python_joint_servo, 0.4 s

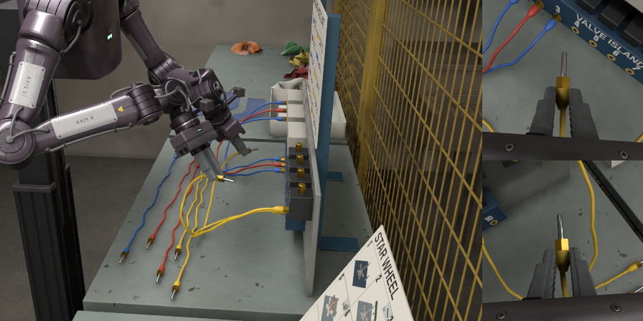R joints -15 40 -11 132 -18 -85 76, 430 -279 220, 53 -31 -79, -46 -89 4, 14. L joints 28 6 -56 92 -33 -102 118, 480 -10 169, 46 28 -84, 55 -84 2, 14. Torso joints 925. Base. Camera 546 -1401 771, -4 91 -42, 100 6 2
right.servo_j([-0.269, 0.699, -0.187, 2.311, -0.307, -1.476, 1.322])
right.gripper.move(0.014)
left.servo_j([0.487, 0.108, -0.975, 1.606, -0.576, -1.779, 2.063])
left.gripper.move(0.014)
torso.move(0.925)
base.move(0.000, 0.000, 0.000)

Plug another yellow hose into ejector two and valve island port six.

right.servo_j([-0.187, 0.463, -0.125, 2.197, -0.459, -1.376, 1.049])
right.gripper.move(0.000)
left.servo_j([0.610, 0.175, -1.087, 1.501, -0.640, -1.458, 1.970])
left.gripper.move(0.000)
